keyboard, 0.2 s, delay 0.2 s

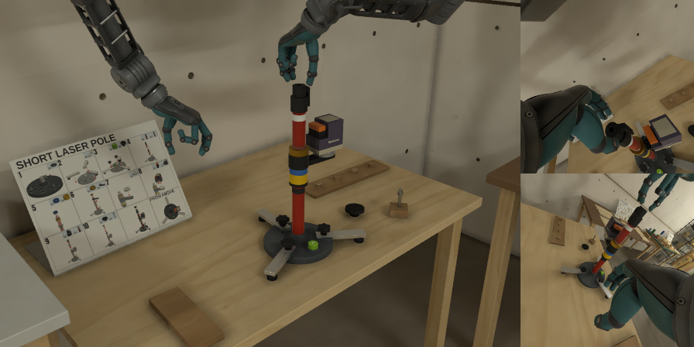R -187 511 1238, 0 100 0, 100 0 1, 57, tips 15 11 124, 24 82 125, 7 83 125, -10 40 66. L 83 352 1270, 0 100 -1, 67 -1 -74, 46, tips 15 -16 124, 23 -77 125, 6 -78 125, -10 -40 66. Base. Camera 805, -1 42 91, 100 2 0

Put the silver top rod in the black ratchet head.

L> d32 f14 w15 q1
